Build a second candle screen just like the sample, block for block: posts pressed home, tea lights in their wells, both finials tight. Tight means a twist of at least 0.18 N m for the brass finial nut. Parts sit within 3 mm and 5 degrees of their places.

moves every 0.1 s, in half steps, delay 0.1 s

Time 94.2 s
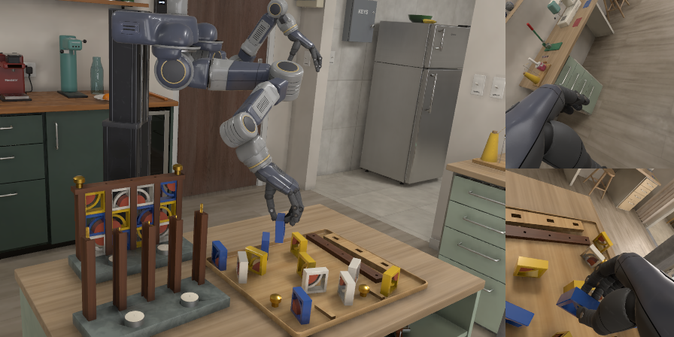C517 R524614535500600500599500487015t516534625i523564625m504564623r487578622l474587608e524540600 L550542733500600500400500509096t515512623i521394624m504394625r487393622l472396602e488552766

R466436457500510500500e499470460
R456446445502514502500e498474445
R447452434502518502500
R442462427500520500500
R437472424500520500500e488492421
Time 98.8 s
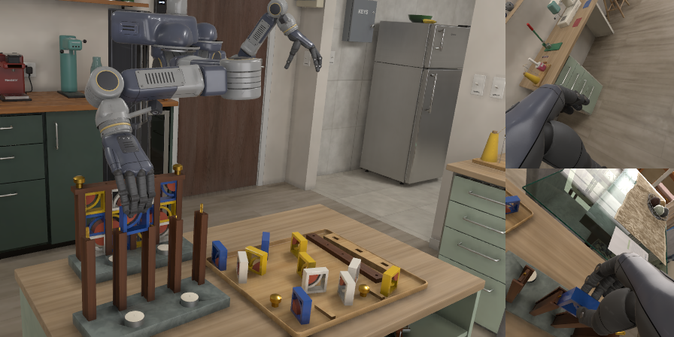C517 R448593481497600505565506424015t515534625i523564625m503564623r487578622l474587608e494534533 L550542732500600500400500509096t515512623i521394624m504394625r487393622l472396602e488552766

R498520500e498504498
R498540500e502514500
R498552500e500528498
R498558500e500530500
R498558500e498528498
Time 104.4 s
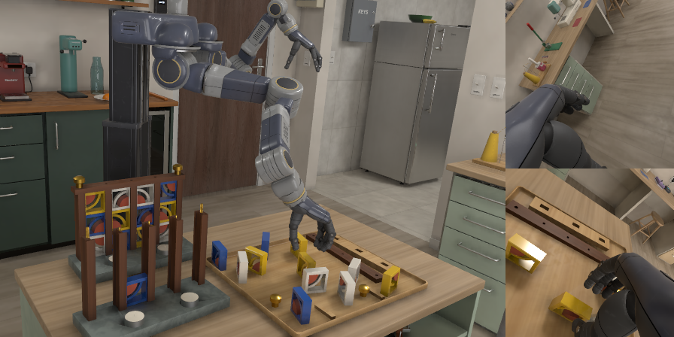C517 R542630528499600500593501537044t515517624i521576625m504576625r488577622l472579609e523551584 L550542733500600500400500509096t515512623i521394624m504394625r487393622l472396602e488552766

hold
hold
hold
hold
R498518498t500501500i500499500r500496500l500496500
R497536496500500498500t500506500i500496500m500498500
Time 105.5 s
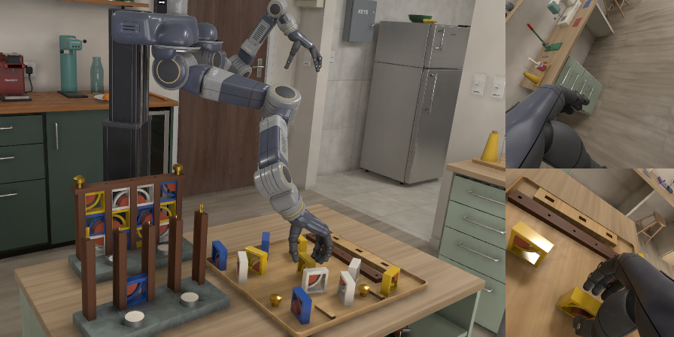C517 R541638527500600500593500537032t515525623i521570625m504573625r488573622l472575609e521556582 L550542733500600500400500509096t515512623i521394624m504394625r487393622l472396602e488552766

Rt500495501i500502500m500500501
Rt501505501i500497501m500496501r500505500l501505500
Rt500507500i501494499m499494499l502505500
Rt501510499m500493497r500505500l502505500
Rt501512498i501492498m500493497l502504499
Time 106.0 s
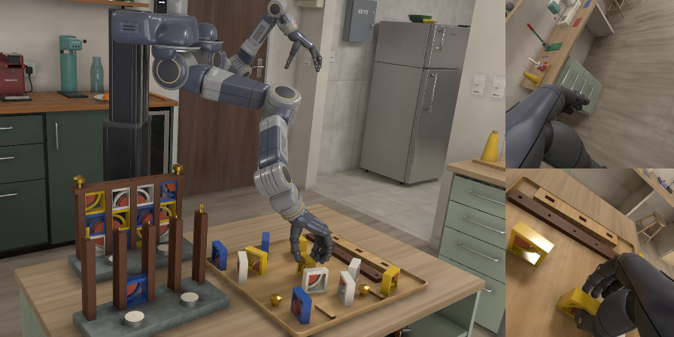C517 R541638527500600500593500537022t516530624i522566625m504568625r488577622l473580610e521556582 L550542733500600500400500509096t515512623i521394624m504394625r487393622l472396602e488552766

Rt501511498i500493498m500493497l501504499
Rt501512497i500493498m500493497
Rt500514496i500493498
Rt499514496
hold
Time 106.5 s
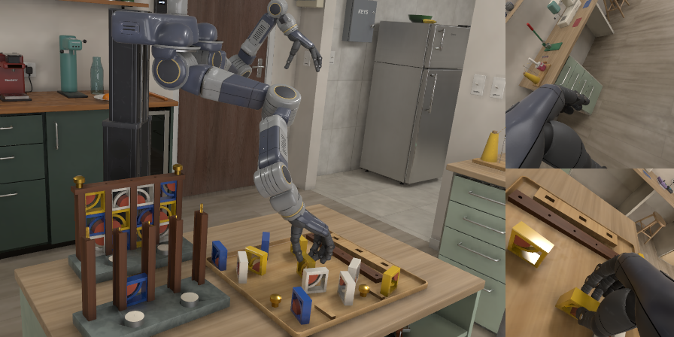C517 R541638527500600500593500537015t516533624i523563624m504564622r488579622l475584609e521556582 L550542733500600500400500509096t515512623i521394624m504394625r487393622l472396602e488552766

hold
R498474498i499493498e504482501
R495450497e507470507
R490434492500502500500e507464507
R483428487500506500500e506460501
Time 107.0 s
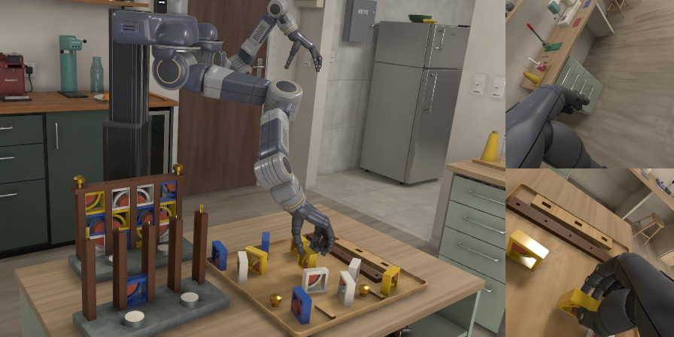C517 R541631527500600500593500537015t515533624i523563624m504564623r488579622l475584609e522552582 L550542733500600500400500509096t515512623i521394624m504394625r487393622l472396602e488552766

R471426477500512500500e505458493
R459432467500518500500
R447440453500524502500
R437450442500528502500
R427458436500530500500e489476451
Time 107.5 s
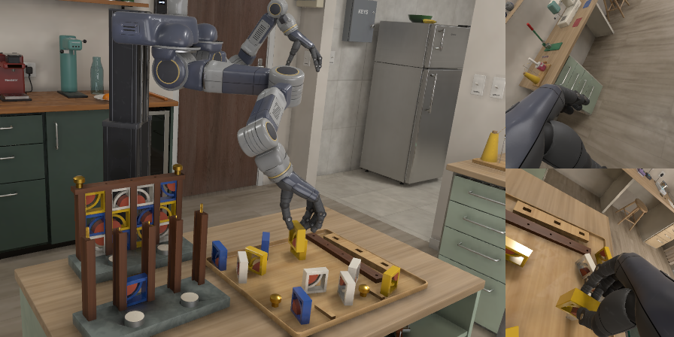C517 R531612518500600499598500521015t515533624i523563624m504564622r488579622l475584609e523542579 L550542733500600500400500509096t515512623i521394624m504394625r487393622l472396602e488552766

R423464435500532500500e486476446
R421464435500534502500
R418462440500534502500
R415460444500534500500
R411462449500536500500e477480453
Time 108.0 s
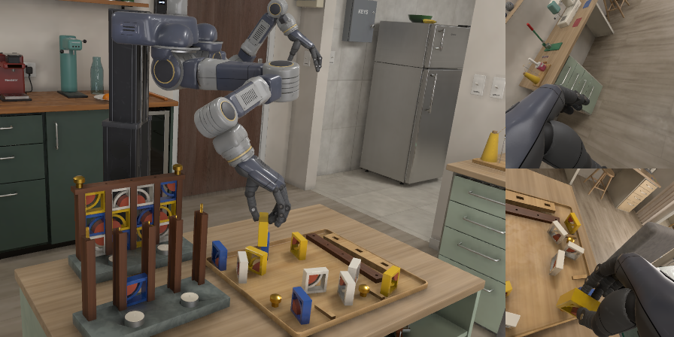C517 R507601498499600500599501486015t515533624i523563624m504564622r488579622l475584609e517537562 L550542733500600500400500509096t515512623i521394624m504394625r487393622l472396602e488552766

R409462456500536500500e473474452
R405462460500534502500e471478454
R404464464498534502500e472488458
R403464471498534502500e471488461
R404462477500534500500e469482461
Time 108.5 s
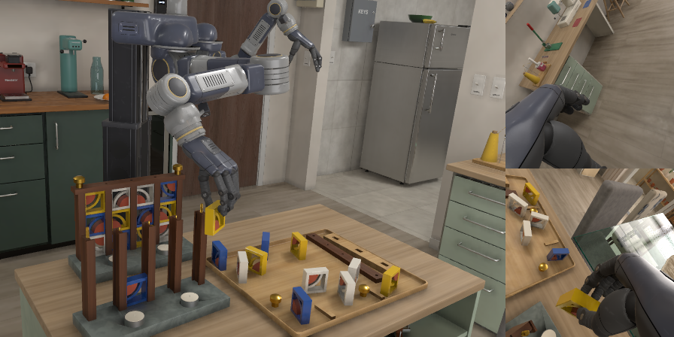C517 R482591487498600500589502454015t515533624i523563624m504564622r488579622l475584609e509531549 L550542733500600500400500509096t515512623i521394624m504394625r487393622l472396602e488552766

R401464481500534500500e464484460
R399464484500534502500e463482462
R401464483500534502500e459482463
R406474485500532500500e457488463
R414488487500528500500e459496467
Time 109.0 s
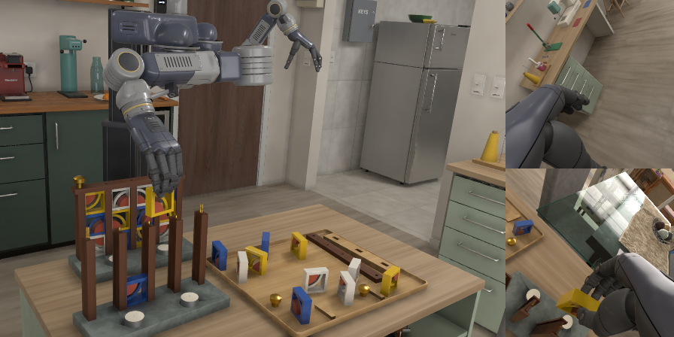C517 R455582482498600501569502428015t515533624i523563624m504564622r488579622l475584609e498527537 L550542733500600500400500509096t515512623i521394624m504394625r487393622l472396602e488552766

R446514492500518502500
R479534498
R498526500
R500508502
hold
